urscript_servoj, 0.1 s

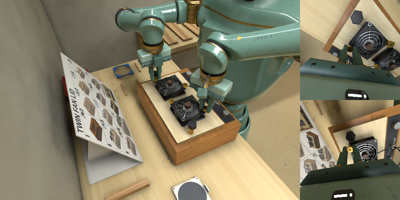R joints 100 35 -72 112 148 -136 -118, 439 -132 170, -1 0 -100, -93 38 1, 17. L joints 142 24 -122 112 145 -80 98, 433 100 168, 1 1 -100, 9 -100 0, 17. Torso joints 269. Base. Camera 843 324 660, -44 -55 -71, -74 67 -6
servoj([1.7433, 0.6031, -1.2565, 1.9628, 2.5813, -2.3693, -2.0612]) # right
rq_move(217) # right
servoj([2.4787, 0.4219, -2.1292, 1.9522, 2.5319, -1.4008, 1.7189]) # left
rq_move(217) # left
set_torso([0.269])
set_base([0.000, 0.000, 0.0000])

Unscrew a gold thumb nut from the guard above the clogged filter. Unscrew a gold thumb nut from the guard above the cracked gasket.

servoj([1.7005, 0.5993, -1.2059, 1.9662, 2.5941, -2.4253, -2.4685]) # right
rq_move(255) # right
servoj([2.4918, 0.4206, -2.1428, 1.9563, 2.5475, -1.3828, 2.1536]) # left
rq_move(255) # left
set_base([0.000, 0.000, 0.0004])
